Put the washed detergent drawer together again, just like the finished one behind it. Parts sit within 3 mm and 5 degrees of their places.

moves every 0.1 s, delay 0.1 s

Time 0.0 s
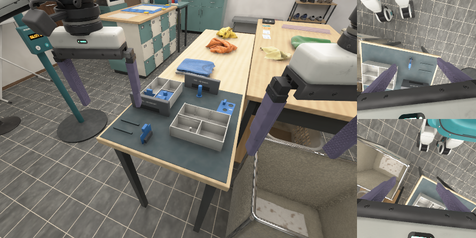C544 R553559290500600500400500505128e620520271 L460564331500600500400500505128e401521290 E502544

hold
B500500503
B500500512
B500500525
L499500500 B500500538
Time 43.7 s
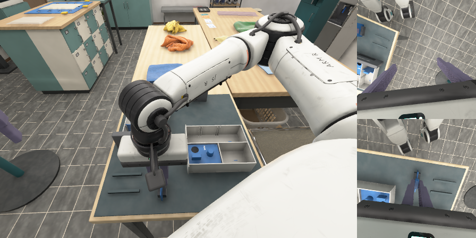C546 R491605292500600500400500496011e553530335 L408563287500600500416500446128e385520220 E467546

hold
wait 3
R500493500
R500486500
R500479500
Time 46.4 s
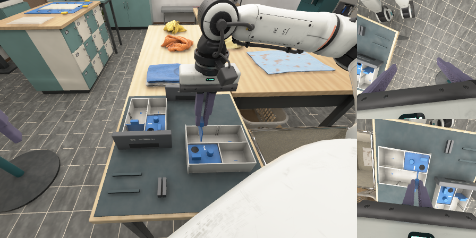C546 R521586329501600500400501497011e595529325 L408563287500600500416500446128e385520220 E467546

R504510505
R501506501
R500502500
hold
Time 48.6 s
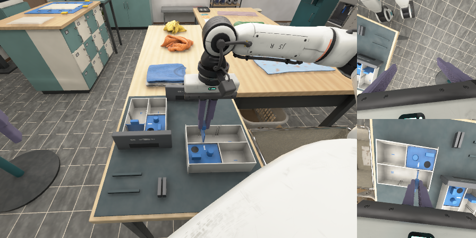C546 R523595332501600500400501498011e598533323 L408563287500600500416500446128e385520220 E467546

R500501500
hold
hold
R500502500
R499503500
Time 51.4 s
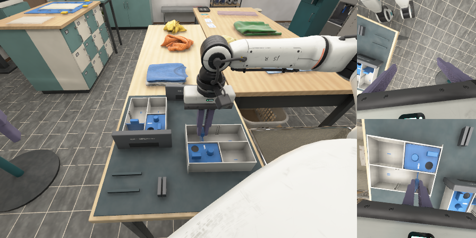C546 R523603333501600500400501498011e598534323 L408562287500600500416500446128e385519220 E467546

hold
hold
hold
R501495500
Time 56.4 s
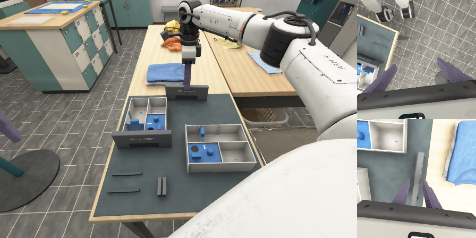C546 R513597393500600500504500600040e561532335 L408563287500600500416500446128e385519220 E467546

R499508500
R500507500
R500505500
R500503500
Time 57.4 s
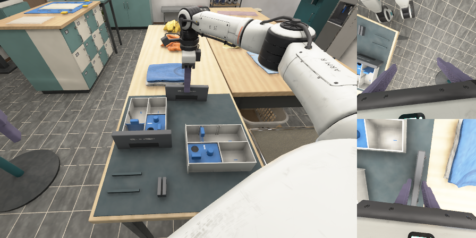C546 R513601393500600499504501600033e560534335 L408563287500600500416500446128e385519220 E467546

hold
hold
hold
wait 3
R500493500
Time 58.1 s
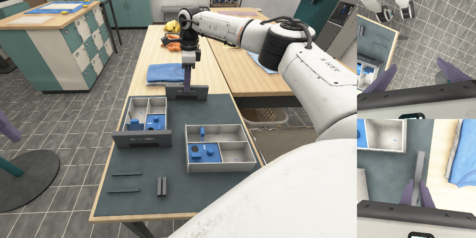C546 R513601393500600499504501600019e560534335 L408563287500600500416500446128e385519220 E467546

R500485500
R499476499
R500471498
R500469495500501500500
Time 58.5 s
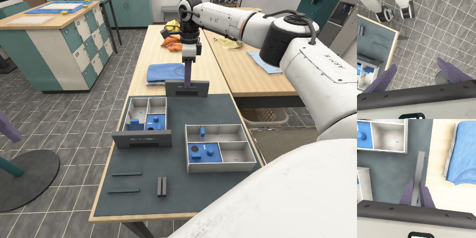C546 R513594393500600499504501600019e560531335 L408563287500600500416500446128e385519220 E467546

R501471490500503500500
R501474485500504500500
R500477482500506500500
R499485480500510500500e514490497
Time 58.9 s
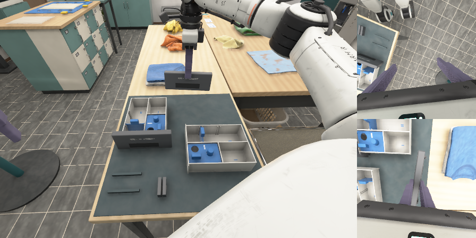C546 R513581388500600500509500600019e564526334 L408563287500600500416500446128e385519220 E467546

R499494478499514500500
R499498476499515500500
R498499476499515500500
R498499476499516500500
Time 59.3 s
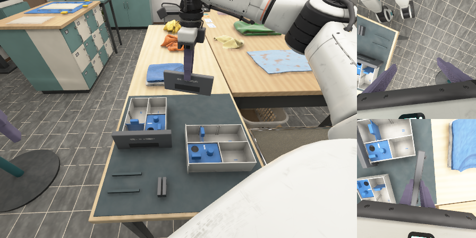C546 R513579378500600500529500596019e570523333 L408563287500600500416500446128e385519220 E467546

R497500476500516500500
R498500476500516500500
R499500476499516500500
R498500476499515500500
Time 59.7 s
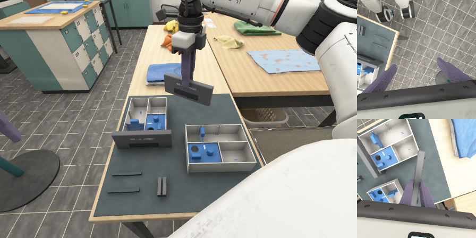C546 R512579368500600500552500586019e576523332 L408563287500600500416500446128e385519220 E467546

R498500476500515500500
R498499476500516500500
R497499476499516500500
R497499475499516500500
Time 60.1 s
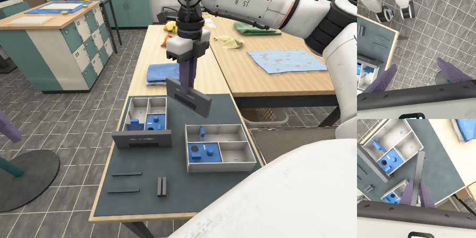C546 R511579357500600500570500571019e580523331 L408563287500600500416500446128e385519220 E467546

R498499475500516500500
R498499476500515500500
R498499476499515501500
R498499475499516500500e504495498
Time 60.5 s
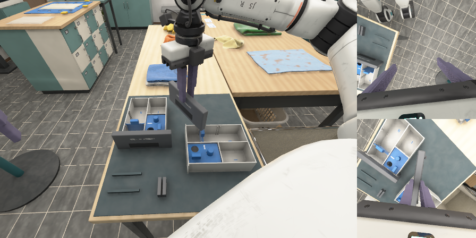C546 R510578346500600500585500552019e582523330 L408563287500600500416500446128e385519220 E467546

R498500475499516500500
R497500475500516500500
R497500475500516500500
R497500475499515500500
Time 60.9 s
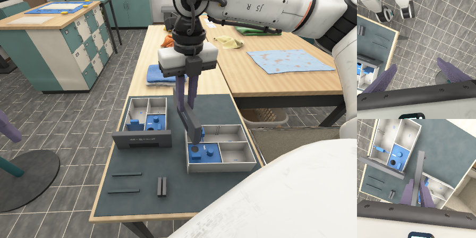C546 R509579335500600500596500530019e583522329 L408563287500600500416500446128e385520220 E467546

R498501476499515500500
R498505478500515500500
R499510481500513500500
R500513487499508500500
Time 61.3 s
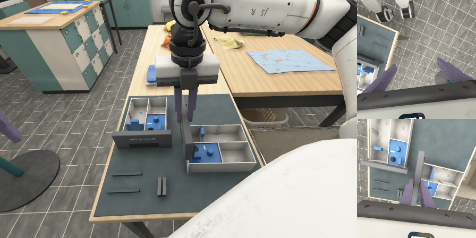C546 R508580325499600501600500507019e582521329 L408563287500600500416500446128e385520220 E467546

R500513494
R500508498
R501502500500500500500
hold
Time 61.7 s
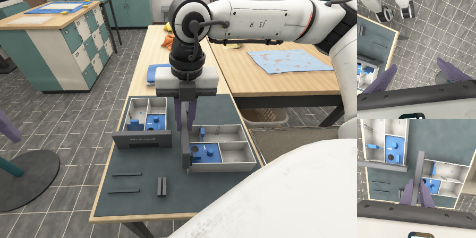C546 R508585322500600500600500502019e582523329 L408563287500600500416500446128e385520220 E467546

hold
R499501500
R499502500
R499503500500501500500
R499504500
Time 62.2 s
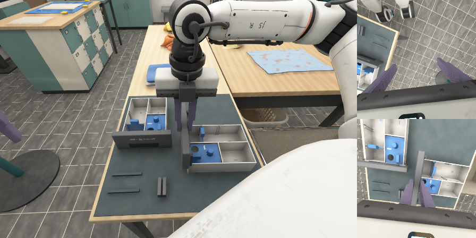C546 R508585322500600500600500502019e582523330 L408563287500600500416500446128e385520220 E467546

R499504500
R500503500
hold
hold
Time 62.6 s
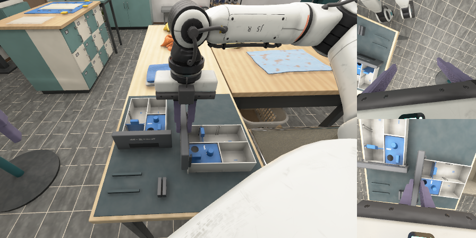C546 R507587322499600500600501501019e582524330 L408563287500600500416500446128e385520220 E467546

hold
R500501501
R500502501
R500502501
R499502501
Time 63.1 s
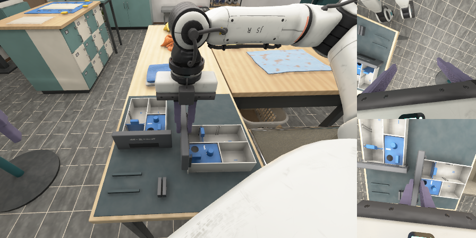C546 R507588322499600500600501501019e582524330 L408563287500600500416500446128e385520220 E467546

R499503501
R500503501
R500503501
R501503500
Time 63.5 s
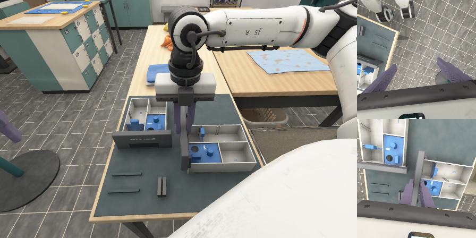C546 R507589323500600499600500501019e582524330 L408563287500600500416500446128e385520220 E467546

R501503500
R500503499
hold
hold
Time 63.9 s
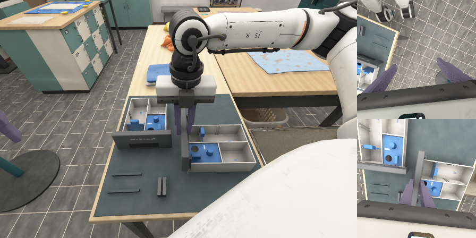C546 R507590323499600500600501501019e582525330 L408563287500600500416500446128e385520220 E467546

hold
R500501500
R500503500
R500505500
R500506501e500500500
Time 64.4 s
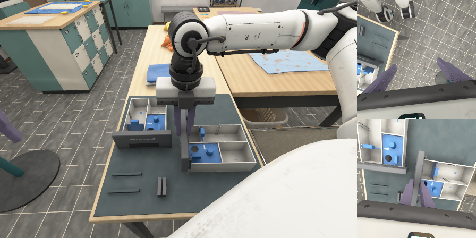C546 R507591323499600500600501501019e582525330 L408563287500600500416500446128e385520220 E467546

R500506501
R499506500
R499507500
R500507500
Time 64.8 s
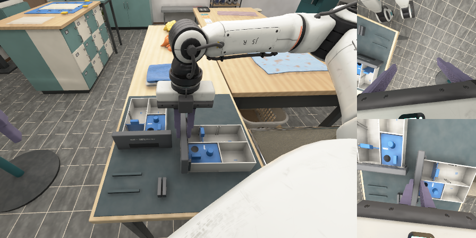C546 R507594323499600500600501501019e582526330 L408563287500600500416500446128e385520220 E467546

R500506500
R500506500
R500507500
R500507500
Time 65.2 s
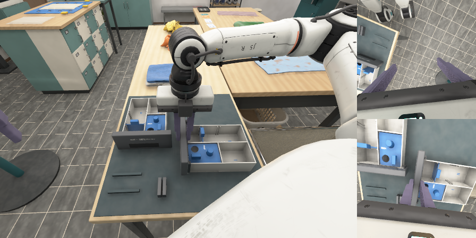C546 R507597323500600500600500501019e582527330 L408563287500600500416500446128e385520220 E467546

R500506500
R500505500
R500506500
R500506500
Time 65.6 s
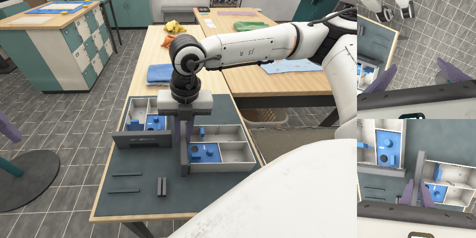C546 R507600323499600500600501501019e582529331 L408563287500600500416500446128e385520220 E467546

R500505500
R500505500
R500506500
hold
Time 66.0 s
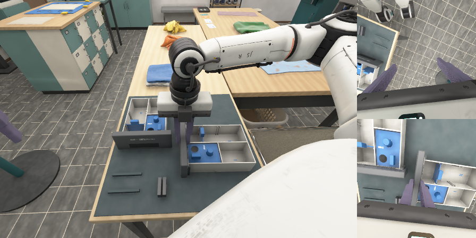C546 R507601323500600500600500501019e581529331 L408563288500600500416500446128e385520221 E467546

hold
R500507500
hold
R500508500
R500509500
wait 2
R500507500
R500505500
R500503500
R500501500
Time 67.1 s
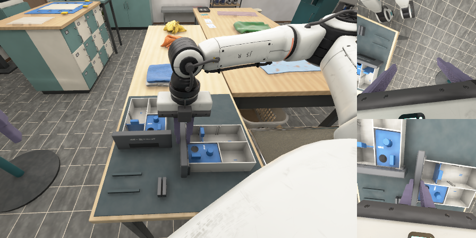C546 R507601323500600500600500501019e581529331 L408563288500600500416500446128e385520220 E467546

R500498500
R500497500
R500497500
hold
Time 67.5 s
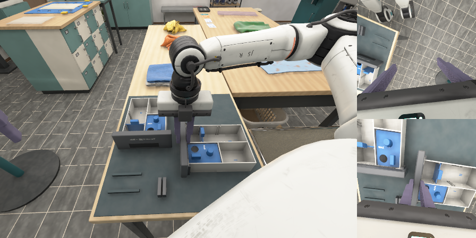C546 R507601323499600500600501501019e582529331 L408563287500600500416500446128e385520220 E467546

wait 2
R500501500
R500502500
R500503500
R500503500
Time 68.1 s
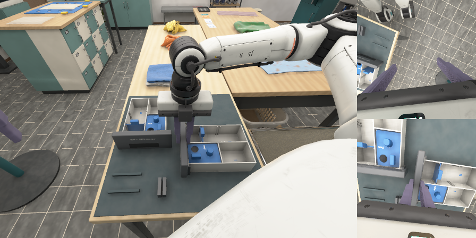C546 R507601323499600500600501501019e582529331 L408563287500600500416500446128e385520220 E467546

R500502500
R500503500
hold
hold
R500502500
R500501500500500500517
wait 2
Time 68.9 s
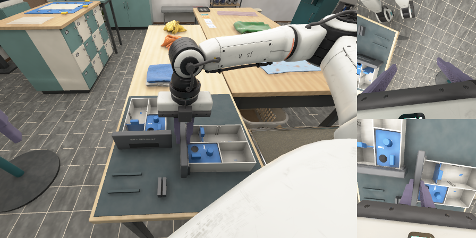C546 R507601323500600500600500501019e581529331 L408563287500600500416500446128e385520220 E467546

hold
R500500500
hold
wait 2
R500493500
